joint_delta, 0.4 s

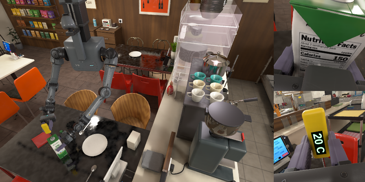R joints 15 22 -28 96 -2 -9 -154, 663 -108 335, 90 43 1, 43 -90 1, 33. L joints 36 -4 -55 39 3 8 30, 676 -112 129, 75 -61 -26, -63 -78 0, 72. Torso joints 515. Base. Camera 1261 613 1212, -77 -10 -63, -10 99 -3

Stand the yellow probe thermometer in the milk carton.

R497498496486506515496494 L500500500500500500500495 B500500500
